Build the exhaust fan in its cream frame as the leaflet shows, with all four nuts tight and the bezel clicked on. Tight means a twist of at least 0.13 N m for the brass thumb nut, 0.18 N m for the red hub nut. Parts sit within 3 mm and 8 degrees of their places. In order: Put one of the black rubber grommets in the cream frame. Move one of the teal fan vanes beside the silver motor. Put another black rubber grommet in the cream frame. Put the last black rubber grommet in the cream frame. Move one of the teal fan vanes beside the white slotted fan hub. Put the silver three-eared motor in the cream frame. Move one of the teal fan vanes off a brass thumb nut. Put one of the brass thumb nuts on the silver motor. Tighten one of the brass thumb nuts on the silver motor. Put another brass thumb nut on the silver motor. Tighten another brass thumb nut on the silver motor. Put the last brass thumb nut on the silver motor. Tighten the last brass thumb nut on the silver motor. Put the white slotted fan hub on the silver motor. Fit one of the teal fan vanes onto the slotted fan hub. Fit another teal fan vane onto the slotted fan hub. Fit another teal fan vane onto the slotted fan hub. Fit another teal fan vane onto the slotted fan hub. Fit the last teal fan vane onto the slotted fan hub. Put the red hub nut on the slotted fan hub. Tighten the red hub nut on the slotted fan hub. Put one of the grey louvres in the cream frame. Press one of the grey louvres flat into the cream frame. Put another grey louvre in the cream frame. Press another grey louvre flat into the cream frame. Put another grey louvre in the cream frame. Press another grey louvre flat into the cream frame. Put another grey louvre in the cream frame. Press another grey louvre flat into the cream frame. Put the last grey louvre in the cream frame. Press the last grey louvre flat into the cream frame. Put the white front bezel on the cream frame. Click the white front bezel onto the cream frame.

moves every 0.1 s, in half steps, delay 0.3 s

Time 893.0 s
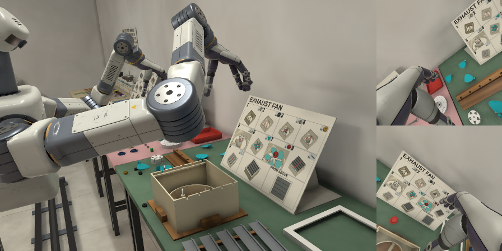C518 R523550485500600500591500542096t515488623i521606624m504606625r487607622l472604602e492542402 L463564572500600500409500458096t515512623i521394624m504394625r487393622l472396602e392579582

hold
R500496500 L500496500
R500484500e500484500 L500484500e500484500
R500466500e500466500 L500466500e500466500
R500450500e500452500 L500450500e502452499
R498440499e499446502 L498440501e504446501
R500448500e499450502 L500448500e502450499
R500454500e500454500 L500454500e500454500
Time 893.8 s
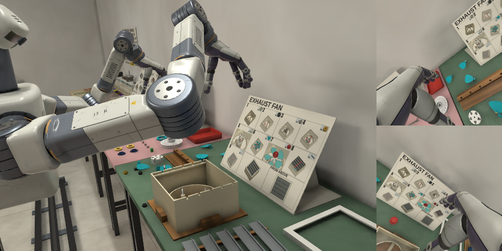C518 R523547485500600500591500542096t515488623i521606624m504606625r487607622l472604602e492538402 L463561572500600500409500458096t515512623i521394624m504394625r487393622l472396602e392576582

R501458502e500456500 L500456500e500456500
R500458500e500458500 L500456500e500456500
R500456500e500456500 L500456500e500456500
R500456500e500456500 L500458500e498456501
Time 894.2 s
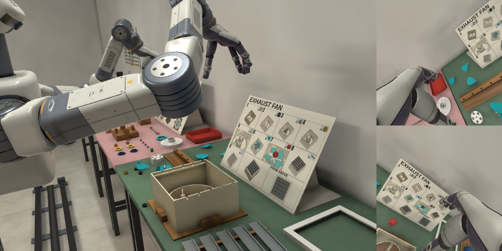C518 R523536485500600500591500542096t515488623i521606624m504606625r487607622l472604602e492529402 L463550572500600500409500458096t515512623i521394624m504394625r487393622l472396602e393566582

R500464500e501460498 L500466500e496462499
R500482500e501476496 L500482500e494478500
hold
hold
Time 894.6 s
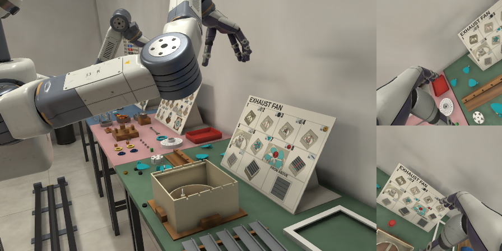C518 R523527485500600500591500542096t515488623i521606624m504606625r487607622l472604602e492520403 L463541572500600500409500458096t515512623i521394624m504394625r487393622l472396602e393557582

hold
hold
hold
B500498497
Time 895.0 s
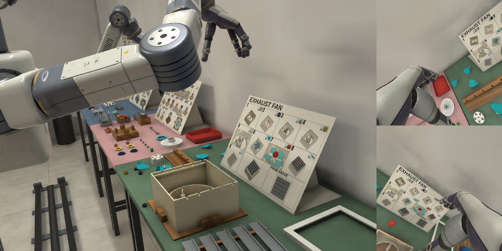C518 R523525485500600500591500542096t515488623i521606624m504606625r487607622l472604602e492517402 L463539572500600500409500458096t515512623i521394624m504394625r487393622l472396602e392554582

B500488485
B500474467
B501461450
B502454440
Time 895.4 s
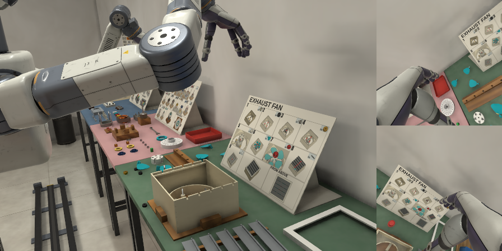C518 R523525485500600500591500542096t515488623i521606624m504606625r487607622l472604602e492517401 L463539572500600500409500458096t515512623i521394624m504394625r487393622l472396602e393554582

B504454440
B505460448
B505472463
B503487481
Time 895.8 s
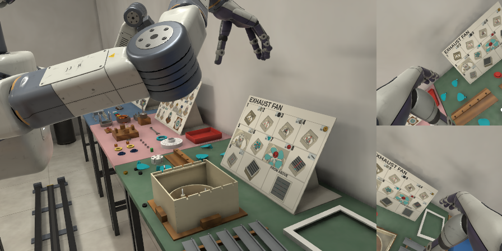C518 R533525451500600500596500530096t515488623i521606624m504606625r487607622l472604602e491517373 L485539546500600500405500470096t515512623i521394624m504394625r487393622l472396602e416554565

hold
hold
hold
hold
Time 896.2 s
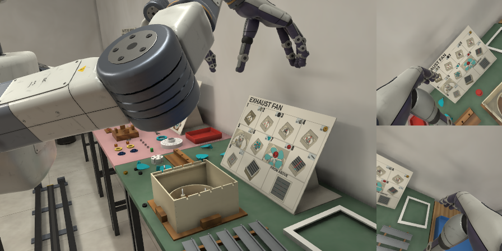C518 R540525419500600501598500518096t515488623i521606624m504606625r487607622l472604602e489517348 L503539519499600501402500482096t515512623i521394624m504394625r487393622l472396602e437554547

hold
hold
hold
hold
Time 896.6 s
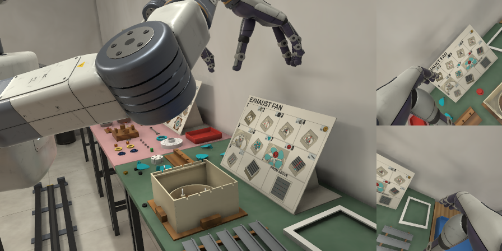C518 R539525423500600500598500519096t515488623i521606624m504606625r487607622l472604602e489517349 L502539522500600500402500481096t515512623i521394624m504394625r487393622l472396602e436554548

hold
Li499500500m500513500r500505501
Li497500500m500539491r500528499l501515506
Li495500500m501556468r501560478l505546502
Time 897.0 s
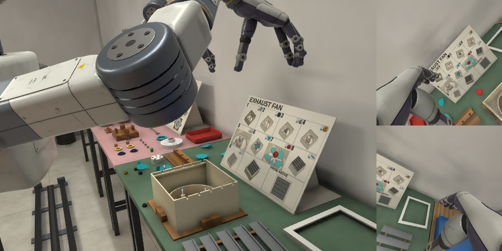C518 R539525422500600500598500519096t515488623i521606624m504606625r487607622l472604602e489517349 L502539521500600500402500481096t515512623i521394624m504394625r487393622l472396602e436554548

Li495500500m502546454r502559452l507563477
Lm502523460r504534448l506547454
Ll503518458
Ll500500480
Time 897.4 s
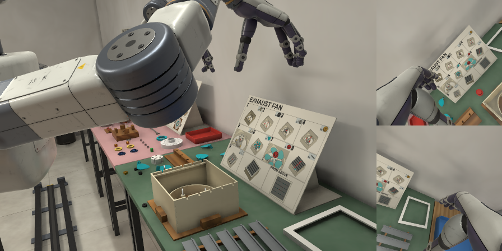C518 R539525421500600500598500519096t515488623i521606624m504606625r487607622l472604602e489517349 L502539521500600500402500481083t515512623i518395624m504434615r486426619l473415609e436554548

Lm500500498r500499497l501500496
Ll501500498
Lr500500499
Ll500499498
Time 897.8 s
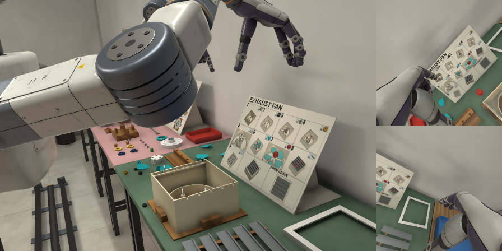C518 R539525422500600500598500519096t515488623i521606624m504606625r487607622l472604602e489517349 L502539521500600500402500481072t515512623i515395624m506457575r490460567l478461563e436554548

Lt500499501i500502501
L491514504500510500500t500488501i500517499l500500499e475504517
L476536510500528500500e436506539
L457564519500546500500t500487501i500513495e391512559
L444582523499560498500i501513483e370522556
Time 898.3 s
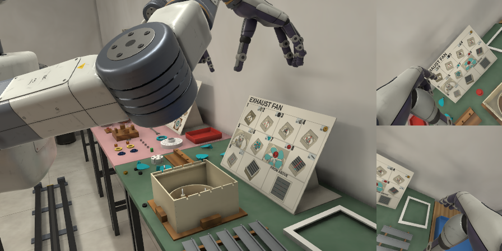C518 R539525422500600500598500519096t515488623i521606624m504606625r487607622l472604602e489517349 L502539521500600500402500482071t515512623i515396624m506456574r490460566l479461560e436554548

L436592525498568499500t500496497i501511485
L434594525498572499500t500494493i501510489
L435596527499572498500t500489485i501509497
L435596527499572498500t501489484i501505500
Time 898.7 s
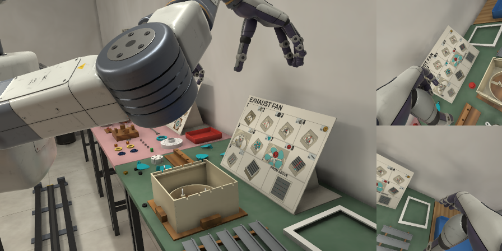C518 R539525422500600500598500519096t515488623i521606624m504606625r487607622l472604602e489517349 L494552524500600501401500514044t515497625i516421614m506456574r490460566l479461560e419557557

L435596527498572499500t501490488i501505500e416518501
L435596527498572501500t501491495i500503500e438526493
L437598527500574500500i500501500
L436598525500574500500t500497499i501506498m500500499r500500499l500500499
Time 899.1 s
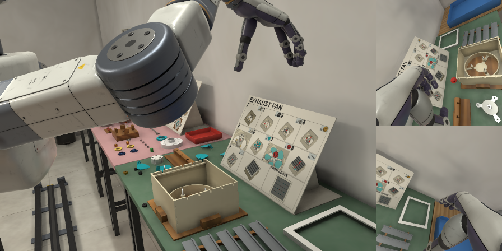C518 R539525421500600500598500519096t515488623i521606624m504606625r487607622l472604602e489517349 L481571529501600500419501559027t516484609i517429607m506456574r490460566l479461560e395561562

L436598525500574500500t500499500i500501500m500500501r500499500l501500500
L435598527500572500500t500497500m500500501r500500501
L435596527500572500500t500498500i500501501m500500501r500500501
L435598527500574500500t500492497i501508497m500500497r500500498l500500498
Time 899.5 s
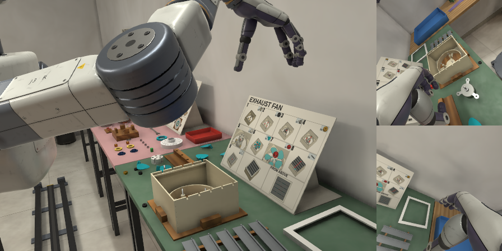C518 R539525422500600500598500519096t515488623i521606624m504606625r487607622l472604602e489517349 L468590534501600498456502590017t517477606i518434607m506457574r490460566l478461559e384566560

L436596525501574502500t500499500i500499500m500500499r500500499l499500500e497492503
L436596525501572502500r500500501e500482508
L437594527501572502500r500500501l500500501e505476511
L439592526500570500500m500500501e505490505
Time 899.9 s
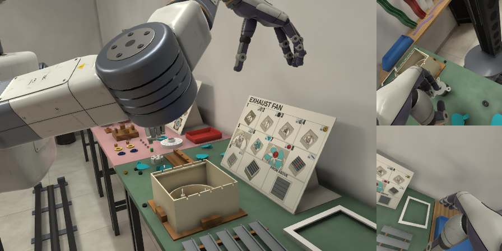C518 R539525422500600500598500519096t515488623i521606624m504606625r487607622l472604602e489517349 L455609539501600497504503600010t517472605i518438606m506457573r490460565l479461559e381570558

L452578521500554500500e507492504
L470566512500532500500e506502500
L489542505500514500500
L498520501
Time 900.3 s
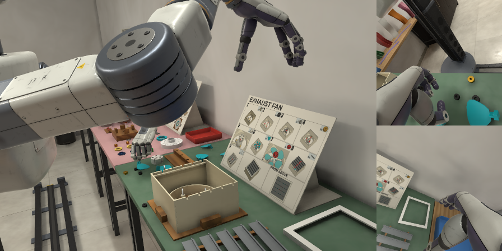C518 R539525422500600500598500519096t515488623i521606624m504606625r487607622l472604602e489517349 L443627544499600497549503587015t517474606i517432607m506457574r490460566l478461560e381566559

L500504500
hold
hold
L501514496502502499500
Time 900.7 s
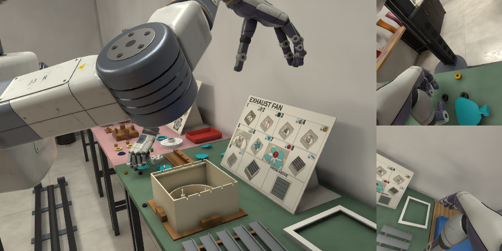C518 R539525422500600500598500519096t515488623i521606624m504606625r487607622l472604602e489517349 L441634545498600497557503582015t517474606i517432607m506457574r490460566l478461560e382567559

L500528494
L500534492
L499526498
L500520500
L500516500
L500510500
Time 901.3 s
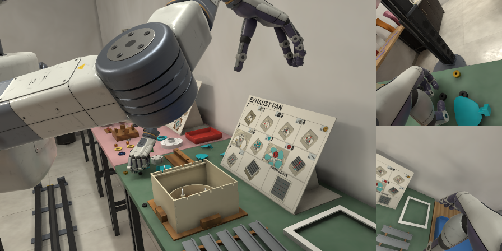C518 R539525422500600500598500519096t515488623i521606624m504606625r487607622l472604602e489517349 L441638544498600498558503581015t517474606i517432607m506457574r490460566l478461560e383570558

L500504500t501500500
hold
hold
L500502500t500495501i500504501
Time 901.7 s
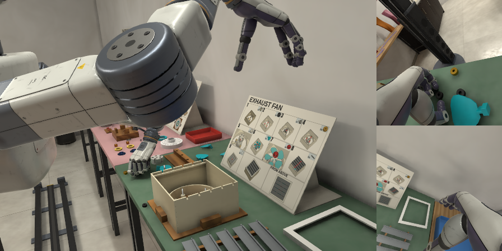C518 R539525421500600500598500519096t515488623i521606624m504606625r487607622l472604602e489517349 L441641544499600498558502581015t517474606i517432607m506457574r490460566l478461560e383571558

hold
Li500505500
L500502500t501498500i501505500
Li501505500
Lt500502500i500505500
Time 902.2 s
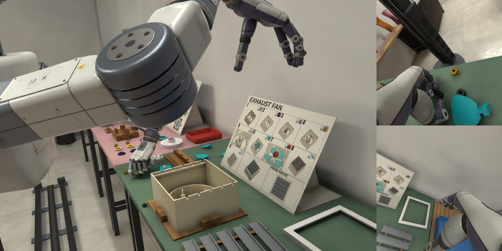C518 R539525421500600500598500519096t515488623i521606624m504606625r487607622l472604602e489517349 L441641544499600498558502581010t517470606i518435608m506457574r490460566l478461560e383571558

Lt500504500i500505500
Lt500501500i499500500
Lt500497499i500501499m500500499r500500499l500500499
Lt501493498i501503498m500500497r500500497l501500497
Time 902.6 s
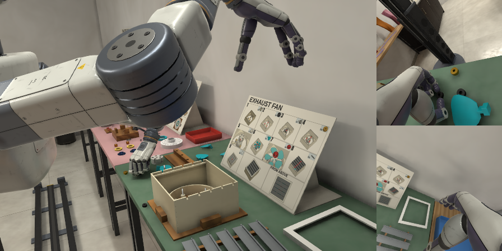C518 R539525421500600500598500519096t515488623i521606624m504606625r487607622l472604602e489517349 L441641544498600498558502581006t517470606i518441608m506457574r490460566l478461560e383571558

hold
Lm500500497r500500497l501499497
Lt500497499m500500497r500500497l501499497
Li500504498m500500497
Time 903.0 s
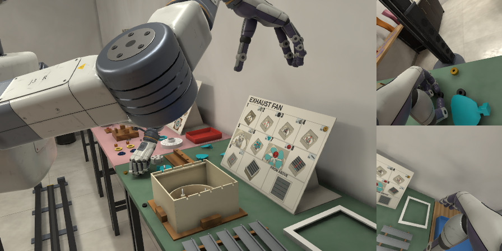C518 R539525422500600500598500519096t515488623i521606624m504606625r487607622l472604602e489517349 L441641544498600498558503581004t518468605i519442607m506457572r490460564l479461558e383571557

L500500500m500500497r500500497l500500498
L500490500
L501478498i501505498m500500497r500499497l500500498
L512464482
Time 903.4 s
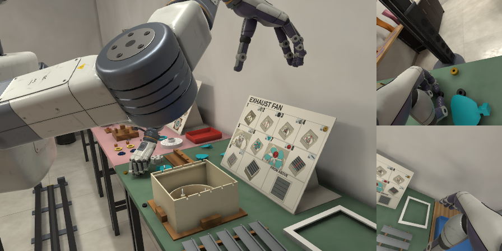C518 R539525422500600500598500519096t515488623i521606624m504606625r487607622l472604602e489517349 L441641544498600498558503581003t518467606i518441607m506457569r490460561l479460555e383571557

L523454463t499498499m500500497r500499498l500499498
L541442442
L552434429e541500500
L558432419m500499499r499499499l500499499e553500499
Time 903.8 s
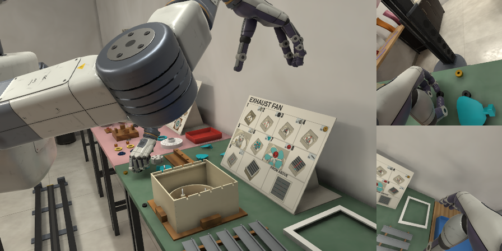C518 R539525422500600500598500519096t515488623i521606624m504606625r487607622l472604602e489517349 L442636542498600498558502582003t518467606i518441608m506457565r490459558l479460553e383570558

L559434417e561498497
L560440412498500501500e570502492
L561444410i501506497m500499499r500498499e577504486
L565454407e584508480
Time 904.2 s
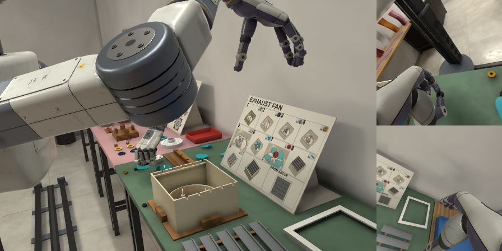C518 R539525422500600500598500519096t515488623i521606624m504606625r487607622l472604602e489517349 L452624528499600498558502581003t518467606i518441608m506456564r490458557l478459551e390570558

L566462404e588510471
L569474401e593518459
L569484401e592522449
L569498399e590512450
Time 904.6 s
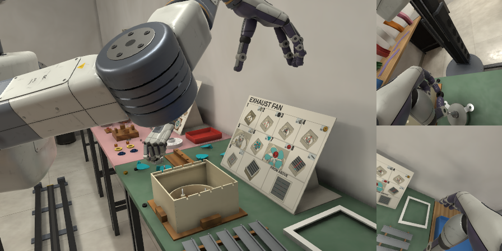C518 R539525422500600500598500519096t515488623i521606624m504606625r487607622l472604602e489517349 L464613511498600498558503581004t518467606i518441608m506455563r490457556l478458551e405571555

L568510402e585508447
L559538417e566516446
L546564437
L526572464
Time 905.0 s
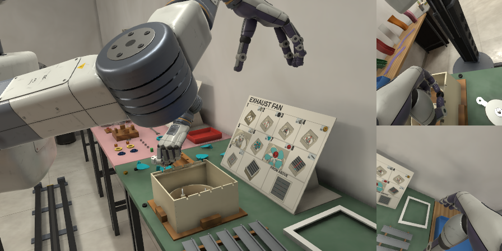C518 R539525422500600500598500519096t515488623i521606624m504606625r487607622l472604602e489517349 L478611491498600498558503581004t518467606i518441608m506455562r490457556l478458551e423574547

L509562487
L500536500
hold
hold
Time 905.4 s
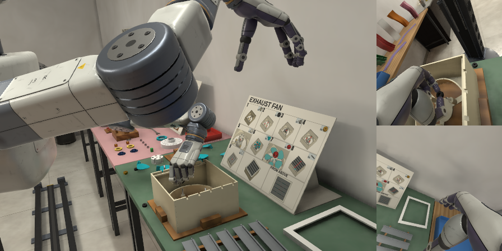C518 R539525421500600500598500519096t515488623i521606624m504606625r487607622l472604602e489517349 L486622480498600498558503581004t518467606i518441608m506455562r490457556l478458551e434578537

hold
L500506500499500498500
L499512502
L499518502499500498500
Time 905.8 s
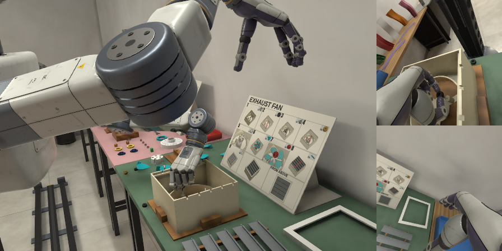C518 R539525422500600500598500519096t515488623i521606624m504606625r487607622l472604602e489517349 L486625480498600498558503581004t518467606i518441608m506455562r490457556l478458551e433580536

L501520502
L500526500
L500526500
L500520500
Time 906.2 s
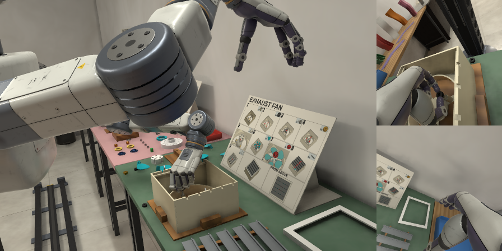C518 R539525422500600500598500519096t515488623i521606624m504606625r487607622l472604602e489517349 L486628481499600498558502581004t518467606i518441608m506455562r490457556l478458551e432580536

hold
hold
hold
Lt500499500i501503499
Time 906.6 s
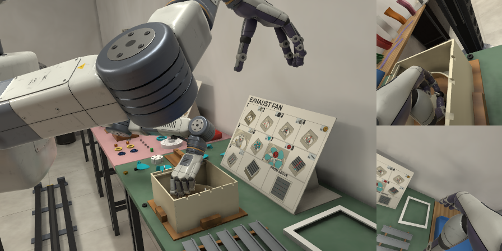C518 R539525422500600500598500519096t515488623i521606624m504606625r487607622l472604602e489517349 L486632481499600497558502581004t518467606i518441608m506455562r490457556l478458551e432582535

Lt500499500i500501500
Lt500502500i500498500
Lt500504500i499496499
Lt500507500i499493499m500501503r500501502l500501501
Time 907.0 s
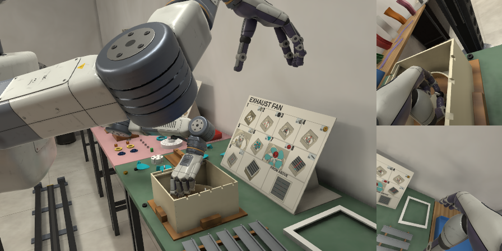C518 R539525422500600500598500519096t515488623i521606624m504606625r487607622l472604602e489517349 L486632480500600497558502581004t518467606i519441608m506455562r490457556l478458551e432582535

Li499493500m500501506r500504504l501503503
Lt500502500i500496501r500501505l501502505
Lm500500506r500501503
Lm500500506r500499504l500500502
